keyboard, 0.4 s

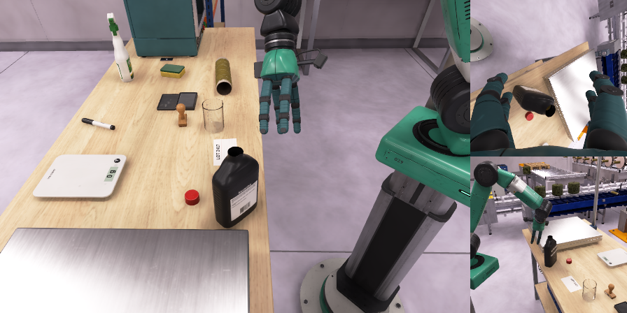R 88 366 493, 3 78 -62, -34 -58 -74, 126, tips 18 -74 147, 18 74 147, -18 74 147, -18 -74 147. Camera 635, -1 67 74, 100 2 0

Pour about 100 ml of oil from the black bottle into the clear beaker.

> a5 f12 w1 k10 e23 l11
